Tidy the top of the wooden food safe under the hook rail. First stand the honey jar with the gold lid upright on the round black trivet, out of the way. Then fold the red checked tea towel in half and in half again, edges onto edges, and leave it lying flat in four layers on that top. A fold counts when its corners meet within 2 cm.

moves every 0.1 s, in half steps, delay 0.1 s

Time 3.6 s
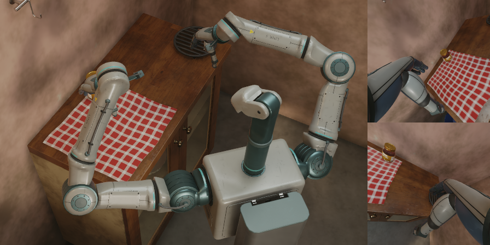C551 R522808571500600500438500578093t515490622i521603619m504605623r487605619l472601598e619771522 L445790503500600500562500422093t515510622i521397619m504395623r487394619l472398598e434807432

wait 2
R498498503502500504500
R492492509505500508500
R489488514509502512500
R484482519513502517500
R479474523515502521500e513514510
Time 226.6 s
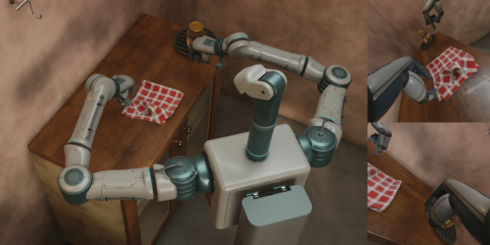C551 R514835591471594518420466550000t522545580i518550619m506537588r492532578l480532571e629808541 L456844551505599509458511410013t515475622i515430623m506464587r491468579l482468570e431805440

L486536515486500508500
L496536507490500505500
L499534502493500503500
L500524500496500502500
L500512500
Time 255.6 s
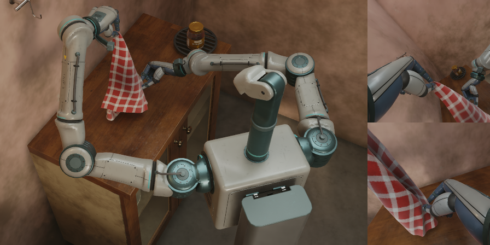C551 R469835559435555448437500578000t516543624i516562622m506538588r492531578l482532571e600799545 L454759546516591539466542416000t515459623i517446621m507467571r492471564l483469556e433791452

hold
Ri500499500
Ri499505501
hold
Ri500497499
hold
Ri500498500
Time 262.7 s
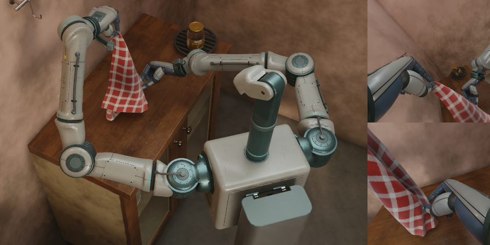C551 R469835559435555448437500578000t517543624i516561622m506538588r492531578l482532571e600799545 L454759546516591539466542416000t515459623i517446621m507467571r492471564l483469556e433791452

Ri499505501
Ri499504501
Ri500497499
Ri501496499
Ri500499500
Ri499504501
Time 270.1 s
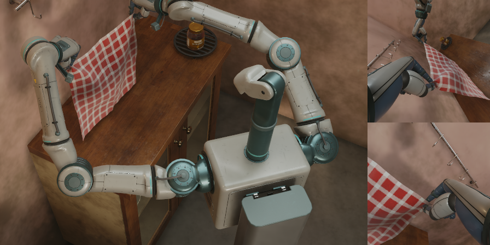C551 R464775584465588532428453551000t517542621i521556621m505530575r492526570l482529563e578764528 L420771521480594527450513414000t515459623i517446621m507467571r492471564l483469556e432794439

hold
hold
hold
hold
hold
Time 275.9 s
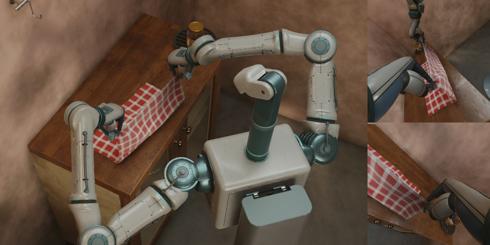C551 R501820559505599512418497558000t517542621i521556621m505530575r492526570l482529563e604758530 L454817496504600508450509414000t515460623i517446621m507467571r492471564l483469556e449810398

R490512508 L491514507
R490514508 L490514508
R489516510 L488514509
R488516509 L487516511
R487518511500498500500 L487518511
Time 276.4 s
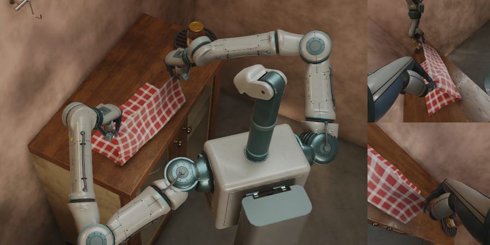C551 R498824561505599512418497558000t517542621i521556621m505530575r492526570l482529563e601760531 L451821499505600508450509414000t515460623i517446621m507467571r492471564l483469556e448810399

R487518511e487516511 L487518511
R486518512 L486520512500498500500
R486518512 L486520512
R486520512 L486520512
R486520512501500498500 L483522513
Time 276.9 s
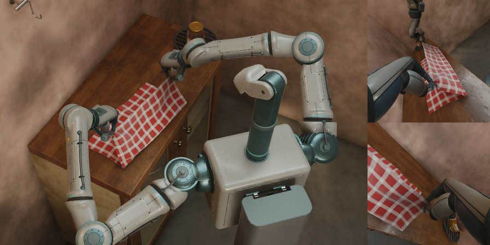C551 R494829564505599512418497557000t517542621i521556621m505530575r492526570l482529563e597763533 L448826502505600507451509413000t515460623i517446621m507467571r492471564l483469556e447810400

R485520514 L482524515
R485520514498500499500 L482524515
R485520514 L485522514
R485522514 L485522514
R486522512e483522509 L483522513
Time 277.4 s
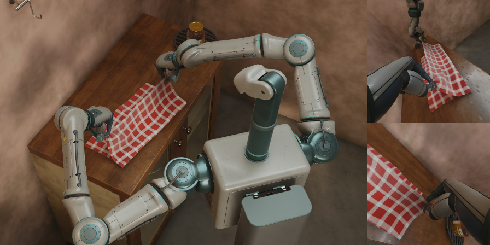C551 R489835568506599511418499557000t517542621i521556621m505530575r492526570l482529563e591768535 L443833506505600507450509414000t515460623i517446621m507467571r492471564l483469556e445810403

R486520512 L483522513
R486518512 L483522513
R484518511 L486520512
R487518511501500498500 L486518512
R487516511 L485520510
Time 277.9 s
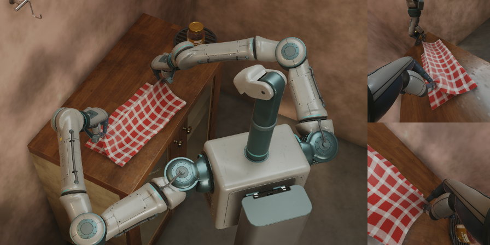C551 R486840571507599512418499557000t517542621i521556621m505530575r492526570l482529563e587772536 L439839509505600507451509414000t515460623i517446621m507467571r492471564l483469556e443810405

R487516511 L487518511
R487516511 L487516511
R488514509 L488516509
R490512508498500499500 L490514508
R492510509 L490512508
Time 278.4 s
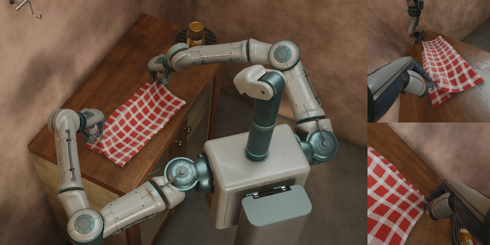C551 R482844574508599512418500557000t517542621i521556621m505530575r492526570l482529563e582775536 L435843512505600507451509413000t515460623i517446621m507467571r492471564l483469556e442810408

R492510505 L491510507
R496506502 L495506504
hold
R500500500
hold
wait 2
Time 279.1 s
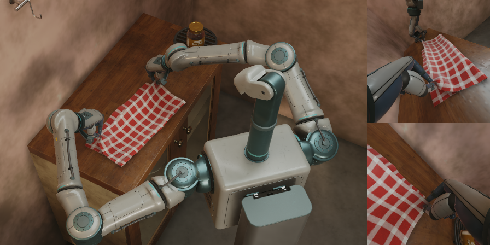C551 R481846575508599511418500557000t517542621i521556621m505530575r492526570l482529563e580777536 L433845513504600508451509413000t515460623i517446621m507467571r492471564l483469556e441810409

R500494500 L501496498
R500490500 L505492496
R500486500 L508488495
R500486500 L508488495
R500486500 L505488496
R500486500 L505486496
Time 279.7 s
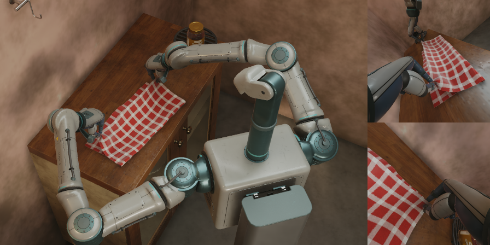C551 R481843575508599511418500557000t517542621i521556621m505530575r492526570l482529563e581776536 L435843512504600508451509413000t515460623i517446621m507467571r492471564l483469556e441810408

R500486500 L504486498
R500486500 L503488499
R497488501 L499490502
R495490504e500508504 L498490503
R492494505 L496492502
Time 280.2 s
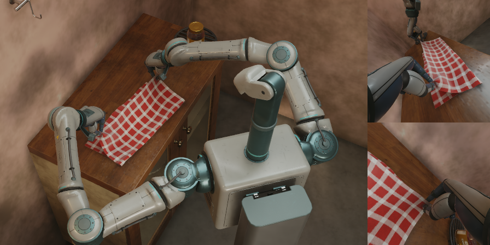C551 R481840575508599511418500557000t517542621i521556621m505530575r492526570l482529563e581775535 L435840512504600508451509413000t515460623i517446621m507467571r492471564l483469556e441810408

R491496507 L496494502
R490496508 L496494502
R491496507 L496496502
R493498503 L498498503
hold
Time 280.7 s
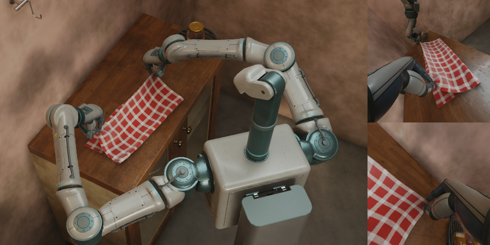C551 R479838577508599511418500557000t517542621i521556621m505530575r492526570l482529563e579777536 L434838513504600508451509413000t515460623i517446621m507467571r492471564l483469556e441809409

hold
hold
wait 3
R504496498 L505494496
R508490495 L510490492
R510486492 L512486491
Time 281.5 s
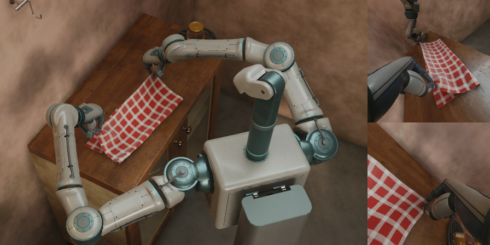C551 R479838576508599511418500557000t517542621i521556621m505530575r492526570l482529563e579777536 L435837512504600508451509413000t515460623i517446621m507467571r492471564l483469556e441809409

R511486490 L513484489
R512486491 L514484488
R513484489 L517482487
R516482489 L518482485
R516484489 L518482485
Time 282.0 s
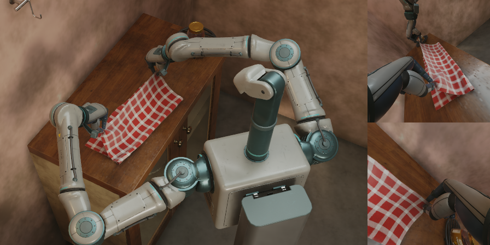C551 R482834574508599511418500557000t517542621i521556621m505530575r492526570l482529563e582773535 L439832509504600508451509413000t515460623i517446621m507467571r492471564l483469556e442809407

R517484487 L518480485
R515484486 L521482485
R517484487 L520482486
R519486488 L519484488
R518486490 L517484487
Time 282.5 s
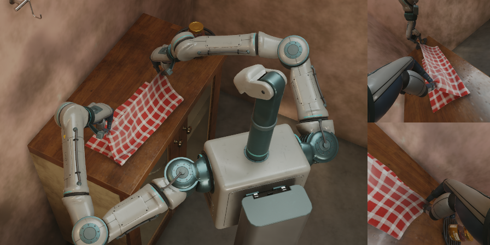C551 R487829570508599511418500557000t517542621i521556621m505530575r492526570l482529563e588768534 L444827505504600508451509413000t515460623i517446621m507467571r492471564l483469556e445810403

R516488489 L516486489
R513490489 L513488489
R510492492 L511490493
R501500498e504506505 L503498499
R495508504 L495508504
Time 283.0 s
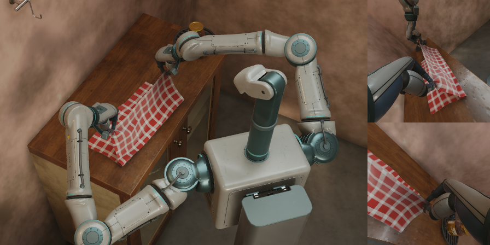C551 R490826567508599511418500557000t517542621i521556621m505530575r492526570l482529563e592765533 L448824502504600508451509413000t515460623i517446621m507467571r492471564l483469556e446811401

R490512508 L490514508
R489514507 L489514507
R489514507 L489514507
R489514507 L488514509
R488514509 L487516511
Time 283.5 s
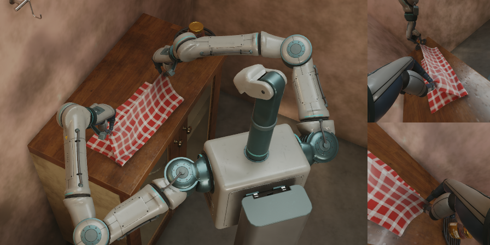C551 R488830569508599511418500557000t517542621i521556621m505530575r492526570l482529563e590768535 L446828504505600507451509414000t515460623i517446621m507467571r492471564l483469556e445810402

R487516511 L485518510
R485518510 L485518510
R485518510 L484518511
R485520510 L484520511
R487518511 L484520511
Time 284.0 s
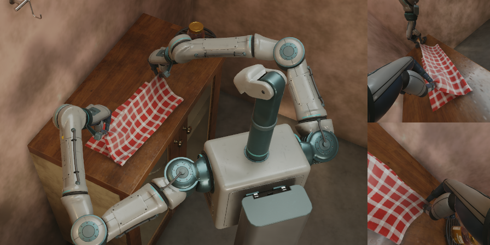C551 R484834572508599511418500557000t517542621i521556621m505530575r492526570l482529563e585771535 L441833507505600507451509414000t515460623i517446621m507467571r492471564l483469556e444810404

R487518511 L484520511
R487518511 L484520511
R487516511 L484518511
R487516511 L485518510
R487516511 L485518510
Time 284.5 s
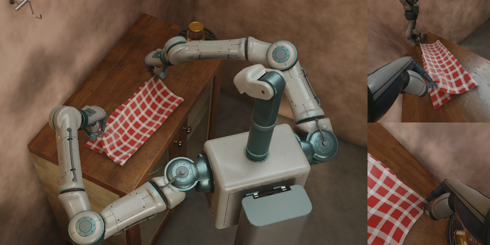C551 R480839575508599511418500557000t517542621i521556621m505530575r492526570l482529563e580775535 L437838511505600507451509414000t515460623i517446621m507467571r492471564l483469556e442810407

R488516509 L487518511
R489514507e489520503 L489516510
R489514507 L488516509
R489512507 L489514507
R490510508 L490514508
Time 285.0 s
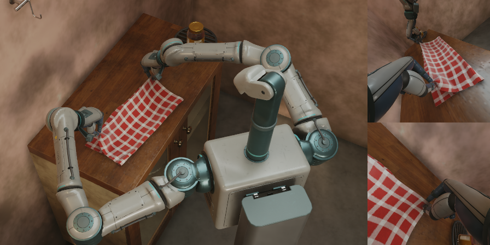C551 R477843577508599511418500557000t517542621i521556621m505530575r492526570l482529563e577780536 L433843513505600507451509413000t515460623i517446621m507467571r492471564l483469556e441810409

R493510508 L491512507
R494508506 L492510505
R496504502
hold
hold
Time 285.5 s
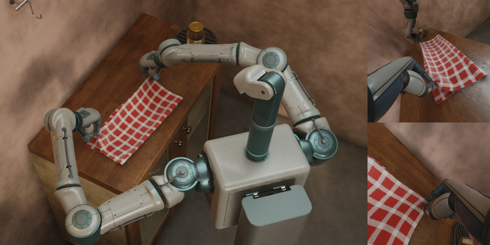C551 R475845579508599511418500557000t517542621i521556621m505530575r492526570l482529563e574782536 L432845514504600507451509414000t515460623i517446621m507467571r492471564l483469556e440810411

hold
L499500502
hold
R498496503 L499498502
R494494506 L499496502
R494494506 L498498503
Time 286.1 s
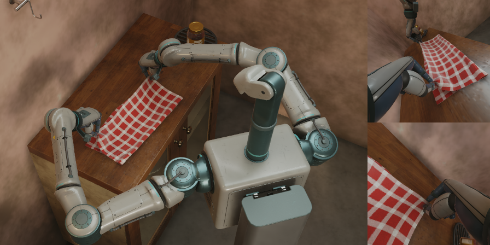C551 R475845579508599511418500557000t517542621i521556621m505530575r492526570l482529563e574782536 L431845515504600508451509413000t515460623i517446621m507467571r492471564l483469556e440809411

R494498506 L495500504
R494502506 L494502506
R492508505 L494506506
R492512505 L491510507
R492514505 L490514505
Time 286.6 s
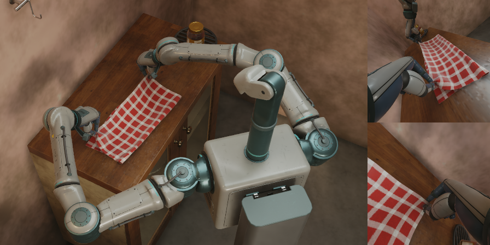C551 R473845581508599511418500557000t517542621i521556621m505530575r492526570l482529563e572784535 L430846516504600507451509414000t515460623i517446621m507467571r492471564l483469556e439809412

R494516506 L491518507
R495518504 L491518507
R493520503 L490518508
R493518503 L490516508
R495516504 L490516505
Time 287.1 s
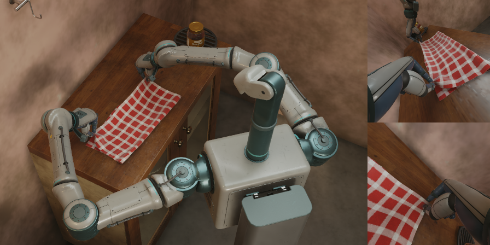C551 R471850582508599511418500557000t517542621i521556621m505530575r492526570l482529563e569787535 L427850518505600507451509414000t515460623i517446621m507467571r492471564l483469556e438809414

R498516503 L490514505
R498514503 L492512505
R496512502 L492512505
R496512502 L492512505
R497512501 L495510504
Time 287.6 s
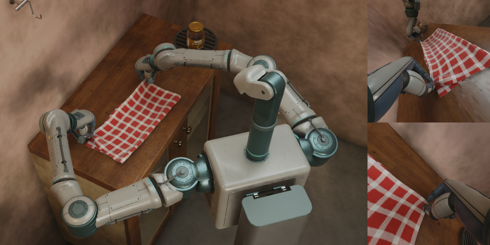C551 R470854583508599511418500557000t517542621i521556621m505530575r492526570l482529563e567790534 L425854520505600507451509414000t515460623i517446621m507467571r492471564l483469556e437809416

R499512502 L495508504
R499508502 L496506502
R499504502
L500502500
hold
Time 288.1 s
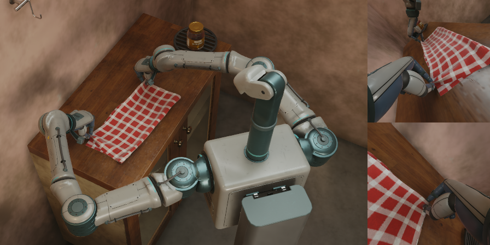C551 R470856583508599511418500557000t517542621i521556621m505530575r492526570l482529563e566791534 L424856520504600508451509413000t515460623i517446621m507467571r492471564l483469556e437808417

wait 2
R503492499 L505492496
R505482496 L510484492
R508476495e515488507 L515478490
R509474493 L518476490
R511472493 L518474490
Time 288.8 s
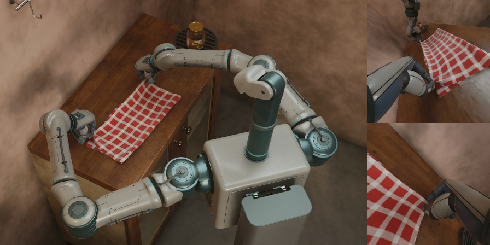C551 R471853582508599511418500557000t517542621i521556621m505530575r492526570l482529563e568789535 L426853519504600508451509413000t515460623i517446621m507467571r492471564l483469556e438808415

R511470493 L517474487
R511470493 L520472486
R513470489 L524470484
R515468490 L524470484
R516468489 L525470482
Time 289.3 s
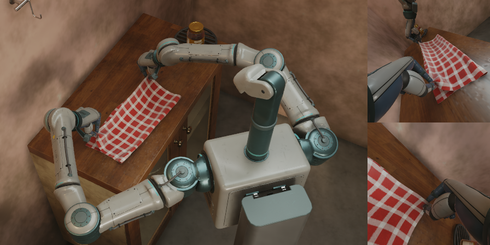C551 R474845580508599511418500557000t517542621i521556621m505530575r492526570l482529563e573783535 L431845515504600508451509413000t515460623i517446621m507467571r492471564l483469556e440809411

R518470490 L525468482
R519470488e525484501 L526468483
R522470487 L526468483
R523472486 L526468483
R521472485 L526470483
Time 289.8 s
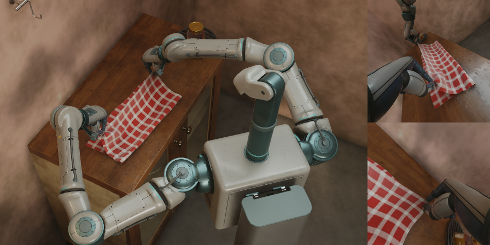C551 R479837577508599511418500557000t517542621i521556621m505530575r492526570l482529563e579777536 L438837510504600508451509413000t515460623i517446621m507467571r492471564l483469556e442811407

R521474485 L526472483
R521478485 L524474484
R522478487 L521476485
R520482486 L523478486
R519482488 L522480487
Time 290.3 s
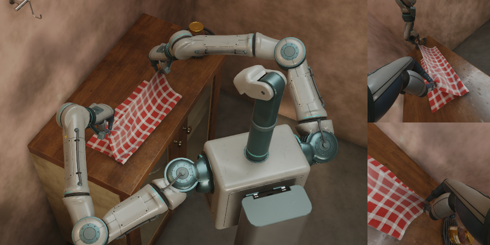C551 R485830573508599511418500557000t517542621i521556621m505530575r492526570l482529563e586770535 L445829506504600508451509413000t515460623i517446621m507467571r492471564l483469556e445811403

R516486489 L518482490
R514488492 L512486491
R504498498 L502498497
R496506502 L495506504
R490512505 L490512508
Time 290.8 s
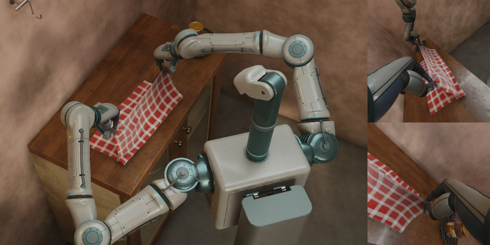C551 R489826570508599511418500557000t517542621i521556621m505530575r492526570l482529563e590767534 L449825503504600508451509413000t515460623i517446621m507467571r492471564l483469556e446812402

R489512507 L488516509
R489512507 L486516508
R489514507e489518507 L486516508
R488516509 L485518510
R485516510 L485518510
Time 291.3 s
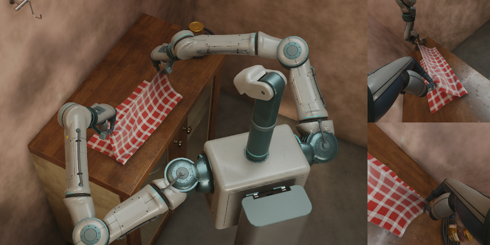C551 R486830572508599511418500557000t517542621i521556621m505530575r492526570l482529563e587770535 L446829505505600508451509414000t515460623i517446621m507467571r492471564l483469556e445811403

R485516510 L483518509
R486518508 L482520510
R486518508 L482520510
R483518509 L482520510
R485518510 L482522510
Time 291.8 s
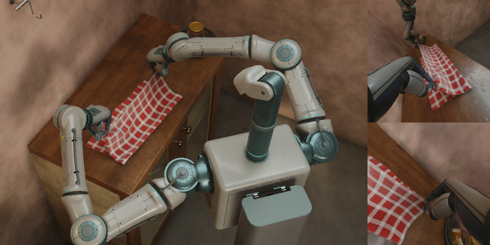C551 R481835575508599511418500557000t517542621i521556621m505530575r492526570l482529563e581775535 L441835508505600507451509414000t515460623i517446621m507467571r492471564l483469556e443811405

R484520507 L482522510
R485518510 L481522512
R485518510 L480522514
R486520508 L481524512
R486520508 L481522512
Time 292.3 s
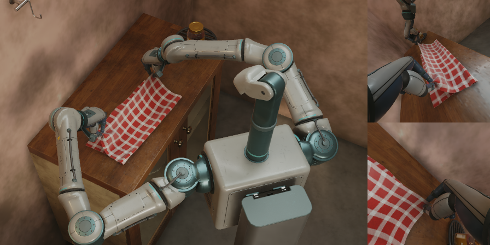C551 R478840577508599511418500557000t517542621i521556621m505530575r492526570l482529563e577778535 L436840511505600507451509414000t515460623i517446621m507467571r492471564l483469556e442811408

R486520508 L482522510
R485522510 L482522510
R486524508 L482522510
R489524507 L485522510
R490524508 L486522508
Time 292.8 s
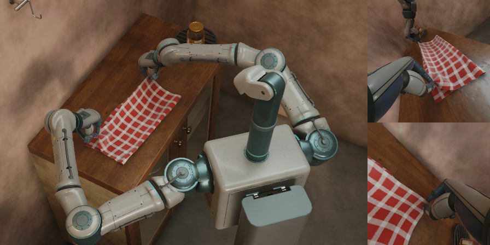C551 R474846579508599511418500557000t517542621i521556621m505530575r492526570l482529563e572783535 L431847514505600507450509414000t515460623i517446621m507467571r492471564l483469556e440810411

R491524507e491524504 L486520508
R494522506 L488520509
R495524504 L490518508
R493522503 L491518507
R495518501 L492516505
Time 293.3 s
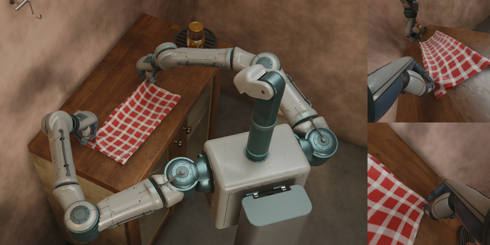C551 R472852581508599511418500557000t517542621i521556621m505530575r492526570l482529563e570788535 L428852517505600507451509414000t515460623i517446621m507467571r492471564l483469556e439809413

R496516502 L493514503
R499514502 L496512502
R499510502 L497508501
hold
L500500500
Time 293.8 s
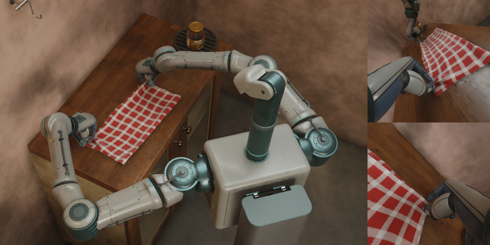C551 R471856581508599511418500557000t517542621i521556621m505530575r492526570l482529563e568790535 L426856518505600507451509413000t515460623i517446621m507467571r492471564l483469556e438809414

hold
Lt500491495
Lt497510500
Lt495519503
Lt495519501
Lt496519500i502509495
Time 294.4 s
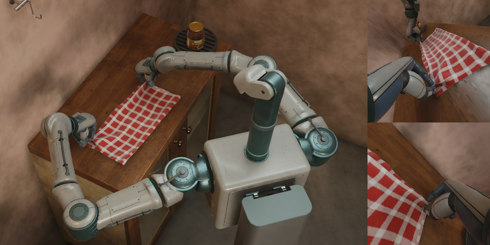C551 R471856581508599511418500557000t517542621i521556621m505530575r492526570l482529563e568791535 L426856518504600508451509413000t513472624i519458616m507468570r492471564l483469556e438809414

Lt496520499
Lt497516498
Lt498511499
Lt499508499
Lt500502499
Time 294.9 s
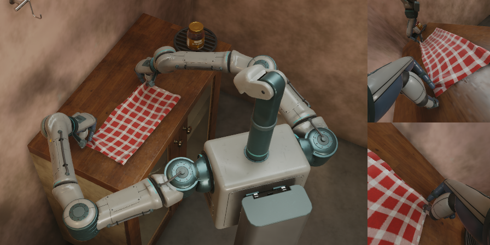C551 R471856581508599511418500557000t517542621i521556621m505530575r492526570l482529563e568790535 L426856518504600508451509413015t507498624i521467611m507468570r492471564l483469556e438809414

Lt500501499
Lt500499499
Lt500498499
Ri500506501 Lt500497499
Ri499505501 Lt501497499
Ri499505501
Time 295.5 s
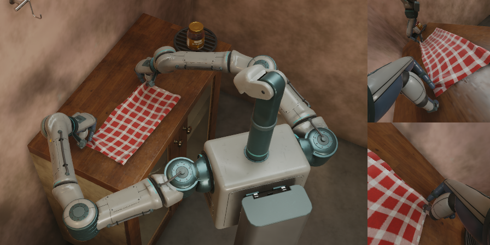C551 R471856581508599511418500557000t517543621i521557622m505530575r492526570l482529563e568791535 L426856518504600508451509413015t507498622i521467611m507468570r492471564l483469556e438809414

Ri499505501 Lt500499500
Ri500505501
Ri500505501
Rt499502499i500505501
Ri500505500
